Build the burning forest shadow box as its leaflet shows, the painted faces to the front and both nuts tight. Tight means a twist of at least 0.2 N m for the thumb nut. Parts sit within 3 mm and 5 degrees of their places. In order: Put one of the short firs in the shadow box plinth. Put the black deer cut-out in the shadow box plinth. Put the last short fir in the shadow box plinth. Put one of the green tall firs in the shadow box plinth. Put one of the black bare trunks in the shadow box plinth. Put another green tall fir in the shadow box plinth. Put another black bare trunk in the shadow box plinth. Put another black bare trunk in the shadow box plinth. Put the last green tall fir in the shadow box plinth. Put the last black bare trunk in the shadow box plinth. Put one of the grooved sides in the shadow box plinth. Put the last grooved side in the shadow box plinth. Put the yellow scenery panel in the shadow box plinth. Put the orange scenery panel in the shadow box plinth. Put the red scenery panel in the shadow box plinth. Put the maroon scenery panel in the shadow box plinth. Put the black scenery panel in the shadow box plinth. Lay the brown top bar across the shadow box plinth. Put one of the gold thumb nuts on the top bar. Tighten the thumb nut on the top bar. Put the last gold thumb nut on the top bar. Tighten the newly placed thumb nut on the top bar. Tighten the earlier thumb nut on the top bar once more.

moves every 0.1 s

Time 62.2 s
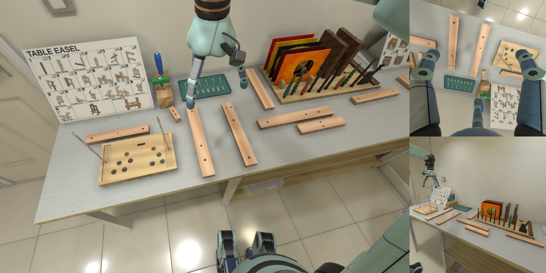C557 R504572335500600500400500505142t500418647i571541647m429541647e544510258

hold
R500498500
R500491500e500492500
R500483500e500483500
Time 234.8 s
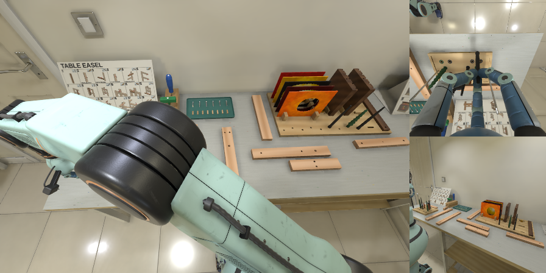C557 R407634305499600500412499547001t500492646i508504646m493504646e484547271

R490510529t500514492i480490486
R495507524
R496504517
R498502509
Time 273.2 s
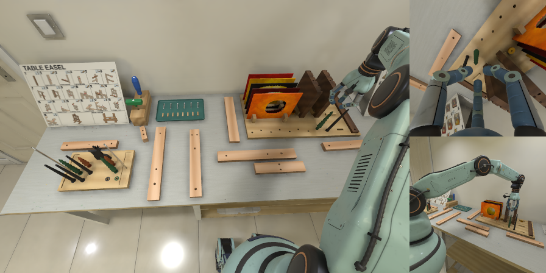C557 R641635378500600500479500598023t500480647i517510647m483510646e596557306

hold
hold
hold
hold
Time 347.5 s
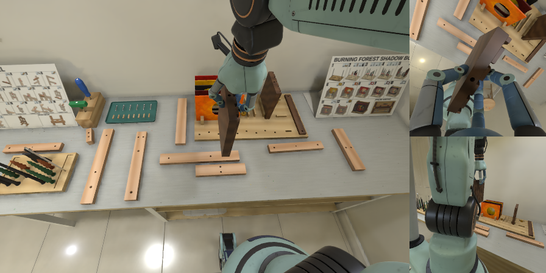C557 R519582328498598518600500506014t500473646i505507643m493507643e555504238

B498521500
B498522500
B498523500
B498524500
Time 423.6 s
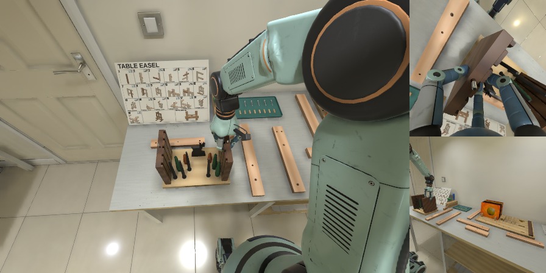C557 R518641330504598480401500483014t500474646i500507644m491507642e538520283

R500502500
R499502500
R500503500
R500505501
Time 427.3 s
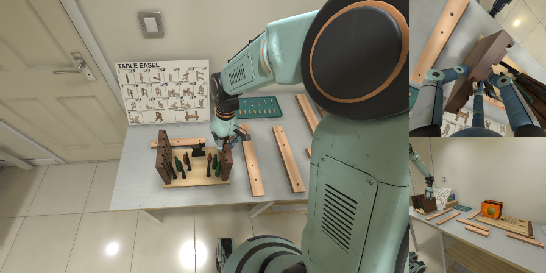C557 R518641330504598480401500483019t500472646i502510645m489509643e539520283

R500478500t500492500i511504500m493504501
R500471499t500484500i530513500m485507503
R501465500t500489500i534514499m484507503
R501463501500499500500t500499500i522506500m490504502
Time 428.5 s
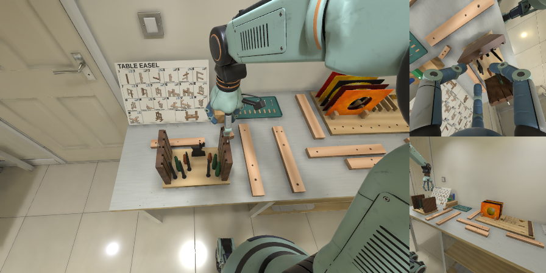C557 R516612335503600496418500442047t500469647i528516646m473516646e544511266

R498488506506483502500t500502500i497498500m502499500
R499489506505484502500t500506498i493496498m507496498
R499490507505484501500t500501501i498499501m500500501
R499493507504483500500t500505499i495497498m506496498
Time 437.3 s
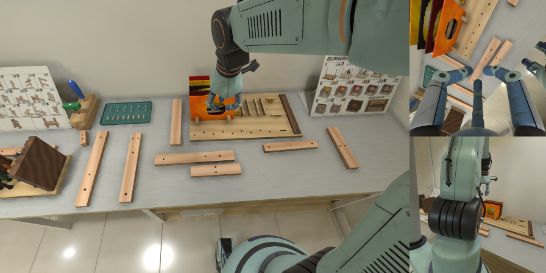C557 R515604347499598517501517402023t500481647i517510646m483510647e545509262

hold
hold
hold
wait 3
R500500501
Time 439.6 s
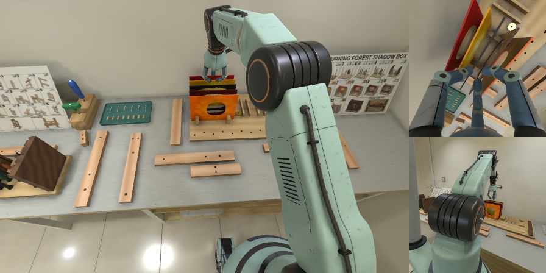C557 R511626408499598521504521402021t500481647i516509646m484509646e534549310

R497519529
R498517522
R499512515
R499508511
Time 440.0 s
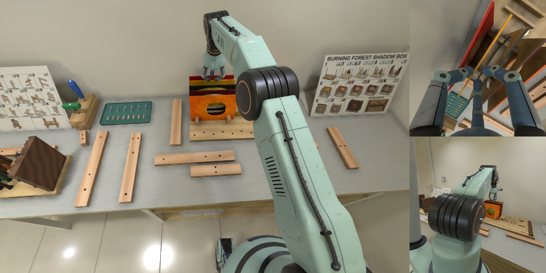C557 R510632417499598522504522402021t500481647i516509646m484509646e532566318

R500505506
R500502502
hold
hold
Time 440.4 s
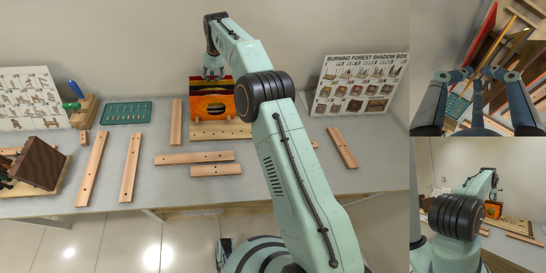C557 R510633418499598522504522403021t500481647i516509646m484509646e532569320

hold
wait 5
R499502499
R499504499
R499506499
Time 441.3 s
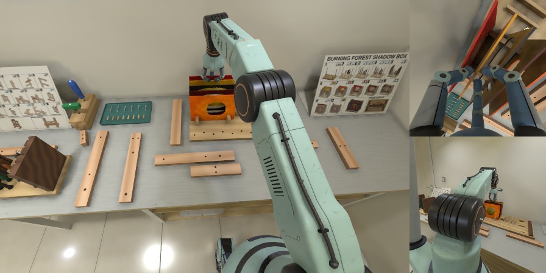C557 R510634418499597522504522403021t500481647i516509646m484509646e532569319

R500507499
R500505499
R500505499
R500505500
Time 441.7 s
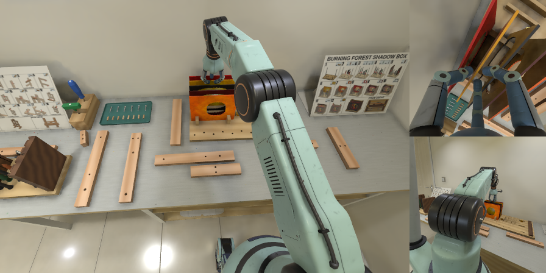C557 R510637417499597522504522403021t500481647i516509646m484509646e532568319

R500505500
R500504500
R501503501
R500503501
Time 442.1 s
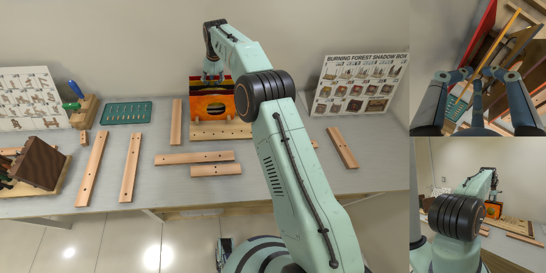C557 R510638417499597522504522403021t500481647i516509646m484509646e532569320

R500503500
hold
R500500500
hold
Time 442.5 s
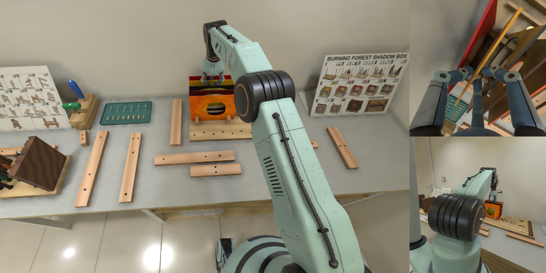C557 R510639417499597522504522403021t500481647i516509646m484509646e532569320

hold
hold
hold
hold
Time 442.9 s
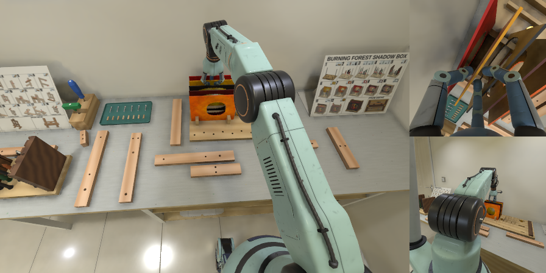C557 R510639417499597522504522403021t500481647i516509646m484509646e532569320

hold
hold
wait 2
R500501500t500502499i498499499m502499499
R500502500t500508497i492495496m509495496
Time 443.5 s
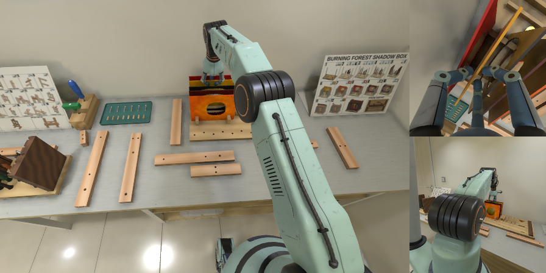C557 R510639417499597522504522403021t500482647i516509646m484509646e532569320

R500503500t500503499i498499499m503499499
Rt500507497i491495496m509495496
R500501500t500511494i486492492m514492492
Rt500514493i483490490m517490490
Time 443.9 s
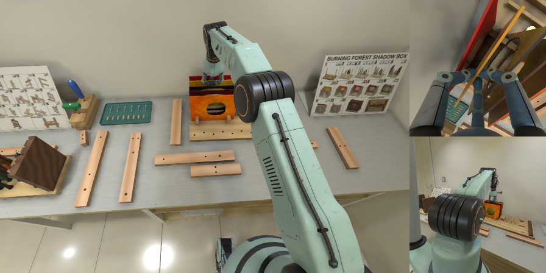C557 R510640417499597522504522403004t500488644i507505642m493505643e532569320

hold
hold
Rt500513493
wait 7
R500499500
R500497500
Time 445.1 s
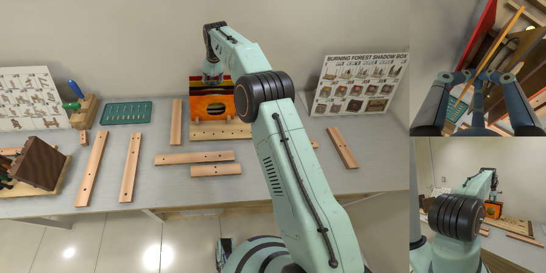C557 R510640417499598522504522403002t500489644i506505642m494505643e532569320

R500494500t500513493
R499491500i488491491
R499490500
R500490500m513491491
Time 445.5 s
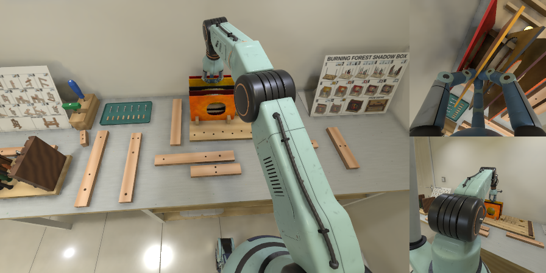C557 R510636417499598522504522403002t500489644i506505642m494505643e532568319

R500489500
R500489500
R500490500
R500490500
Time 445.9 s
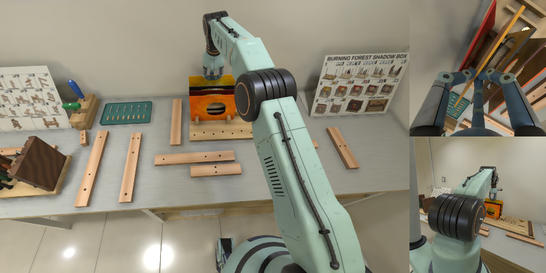C557 R510632417499598522504522403002t500489644i506505642m495505643e532567319

R500490500
R501491500
R501493500
R500495500
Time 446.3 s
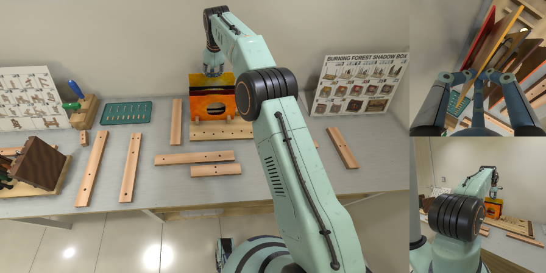C557 R510629417499598522504522403001t500490644i506505642m495505643e532567319

hold
hold
hold
hold
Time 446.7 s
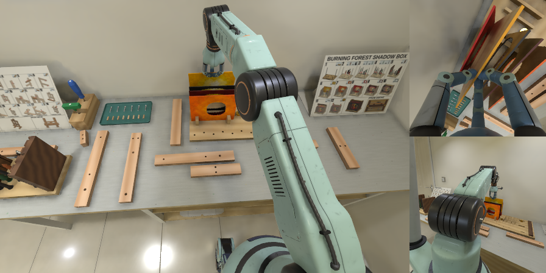C557 R510628417499597522504522403001t500490644i506505642m495505643e532567319

hold
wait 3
R501498499
R501495497
R500492495
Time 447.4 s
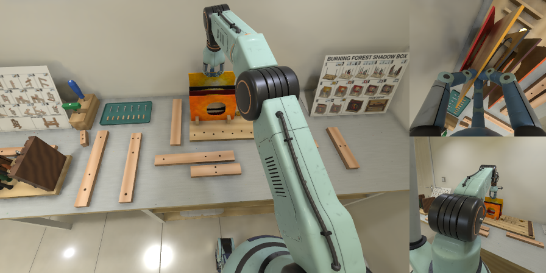C557 R510627416499597522504522403001t500490644i506505642m495505643e532565318

R500491494
R500488493
R501485491
R501481491
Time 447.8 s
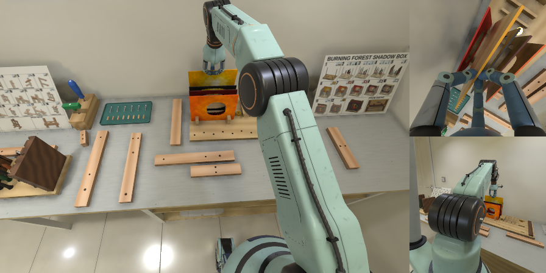C557 R510623414499597522504522403001t500490644i506505642m495505643e533558315

R501478492
R501474493
R500471493500500500500
R500470493
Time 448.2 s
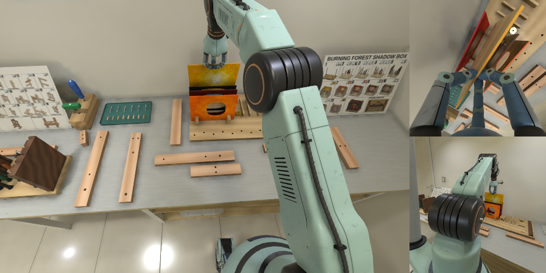C557 R511612410499597523504523403001t500490644i506505642m495505643e533552312

R500470493
R499471494
R499472493500500500500
R500473491
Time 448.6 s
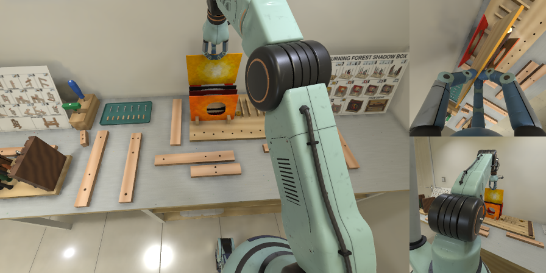C557 R510599407499597523504523403001t500490644i506505642m495505643e533548309

R500475489
R499480486
R498484483499500500500
R497488478498500500500t500513493i487491491
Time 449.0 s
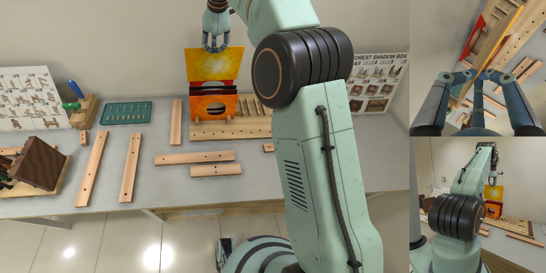C557 R510591402499597523504523403001t500490644i506505642m495505643e534540304

R496492474498500500500
R497493472498500500500
R498493471497500500500
R498493472497500500500
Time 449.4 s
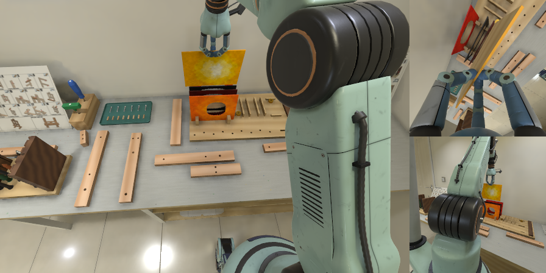C557 R508587390499598520503520402000t500490644i506505642m495505643e535530295

R497494472497500499500
R496495472497500499500
R495496472497500500500
R496497471497500500500
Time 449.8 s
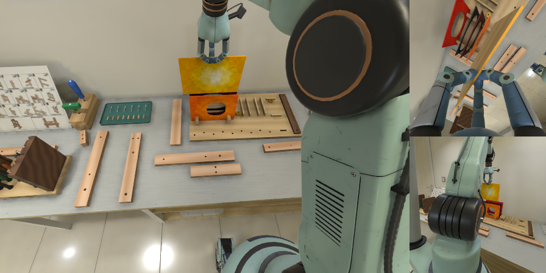C557 R507585377500599516504516401000t500490644i506505642m495505643e537522285

R496498471497500499500
R496499472497500499500
R495500472496500499500
R495500471496500499500
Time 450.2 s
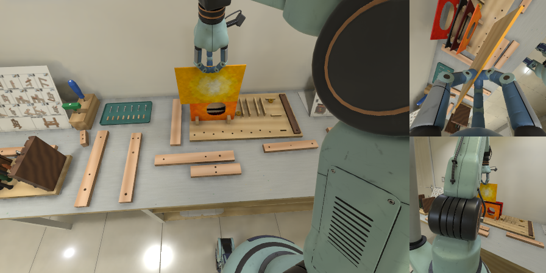C557 R505585365501599512504512401000t500490644i506505642m495505643e538517277

R495499471497500499500
R495499473497500500500
R496501476497500500500
R497501480
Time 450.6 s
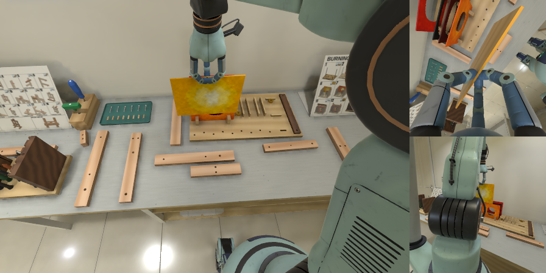C557 R503585353501600508504508400000t500490644i506505642m495505643e539513270

R497500482498499499500
R498500484
R498499487498500500500
R498499490
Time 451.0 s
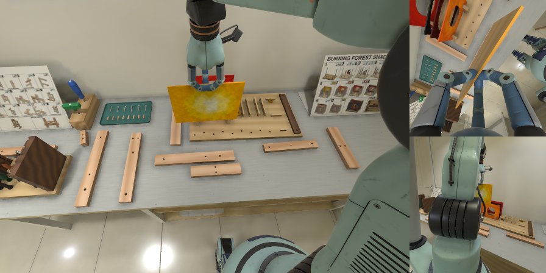C557 R502585346502600506504506400000t500490644i506505642m495505643e540511266

R499499493
R500499497499500500500
hold
hold
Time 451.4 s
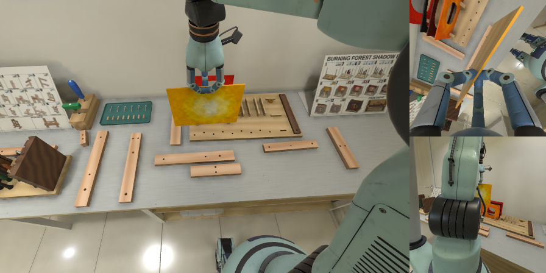C557 R501585344502600505504505400000t500490644i506505642m495505643e541511265

hold
hold
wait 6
B500502500
B499505500
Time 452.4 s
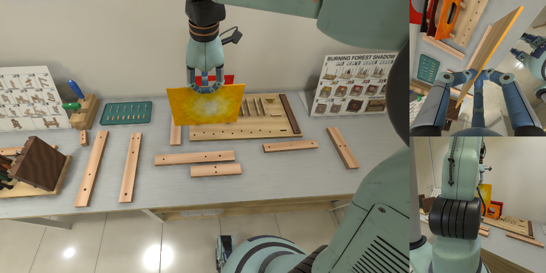C557 R501585344502600505504504400000t500490644i506505642m495505643e540511265

B499507500
B499508500
B499510500
B499512500
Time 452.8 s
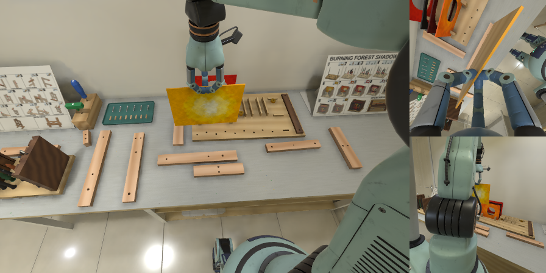C557 R501585344502600505504505400000t500490644i506505642m495505643e540511265

B499514500
B498516500
B498517499
B498519499
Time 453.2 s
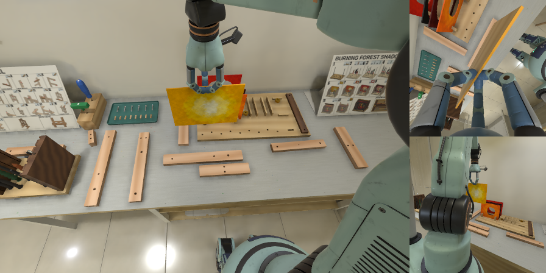C557 R501585344502600505504504400000t500490644i506505642m495505643e540511265

B498521500
B497523500
B497524500
B497525500
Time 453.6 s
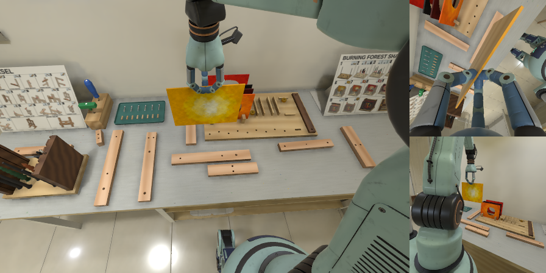C557 R501585344502600505504504400000t500490644i506505642m495505643e539511265

B497527500
B497529499
B497530499
B497531500
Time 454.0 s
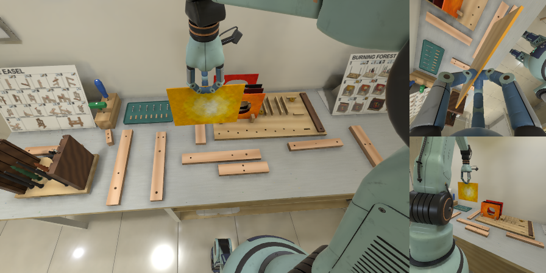C557 R501585344502600505504505400000t500490644i506505642m495505643e541511265

B496533500
B496533499
B496534499
B497535500
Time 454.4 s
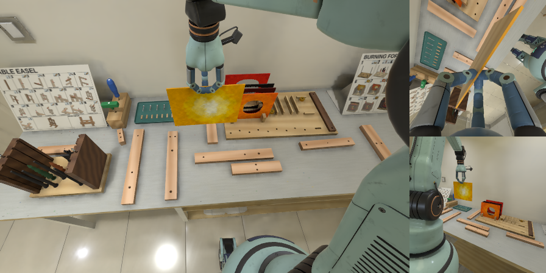C557 R501585344502600505504505400000t500490644i506505642m495505643e541511265

B496536500
B496537499
B496539499
B496539500
